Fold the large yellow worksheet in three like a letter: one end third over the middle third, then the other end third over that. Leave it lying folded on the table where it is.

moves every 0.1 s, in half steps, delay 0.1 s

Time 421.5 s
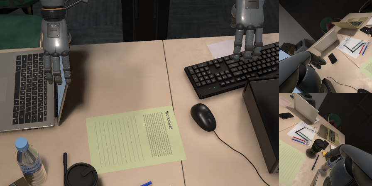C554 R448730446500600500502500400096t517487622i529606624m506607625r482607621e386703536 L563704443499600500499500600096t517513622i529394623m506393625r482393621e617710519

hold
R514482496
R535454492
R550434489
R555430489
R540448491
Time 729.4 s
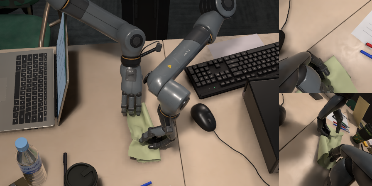C554 R497792461498599514497514401096t517488622i529606623m506606625r482607621e426687494 L504791417425566493434425494025t518474623i525432625m506432625r486432621e561728501

R500514504
R499512503502502499500
Ri500498500
Ri500497501
Ri500496501m500499501
Ri499494502
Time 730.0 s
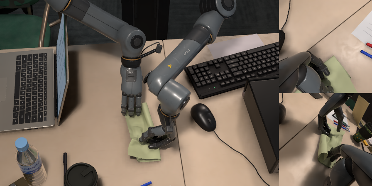C554 R497794462498599513496513401096t517488622i529605623m506608624r482607621e426690494 L504791417425566493434425495026t517475623i525432625m506432625r486432621e561728501

Ri499494502m500499501 Li500501500m500501500r500501500
Ri499494502m500498501 L501496497t500498500r500505500
Ri499495501 L501486497501500497500t499500500r500503500
Ri500496501 L499478498501500494500t500499500r500503500
L500476500t500495499i500503499m500502499r500504500
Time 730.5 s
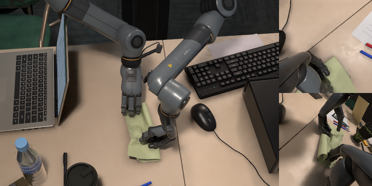C554 R497794462498599513496513401096t517487622i528598625m506607624r482607621e426690494 L505789417425566494434425494024t517474623i525433625m506433625r486435621e562728501

Ri500498500 L498476501501500494500t500498500i500502500m500502500r500499500
L499476503500500493500t500499500i500501500m500501500r500502500
Ri500499500 L496474505499500491500t500502501i500499501r500499500
L495474508501498490500t500501500r500501500e506490494
Rm500498501 L495476508502498492500t500496499i500503499m500501499r500503500
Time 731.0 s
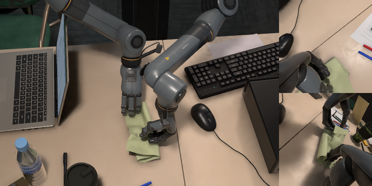C554 R497794462498599513496513401096t517487622i528596626m506607624r482607621e426690494 L504782418431572493429430494021t517472623i525434625m506435624r486437621e563726500

L497482507501498494500t500497500i500503499m500502500r500500499
Ri500498501 L498490504t500497500i500503499m500501500r500499500
Lt501494499i500504499m500501500
Lt500502500i500498500m500499500
Ri500499500 Lt500498499i500500501m500501500
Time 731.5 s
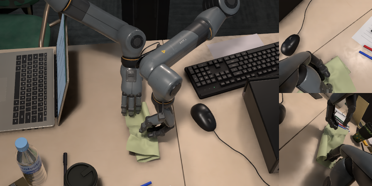C554 R497794462498599513496513401096t517487622i528595626m506607624r482607621e426690494 L504779419433574493426433493014t517468623i525438624m506436624r486437621e563725500

Ri500501499 Lt499505501i500496501m500498500r500497500
L493502507500500496500t500505501i500497501
Ri500502500 L483500518499498491500t500504501
Ri500501500 L477500524500496488500t500506500i500495500m500496500r500496500
L479500523500494488500t500501500i500499500m500499501r500499500
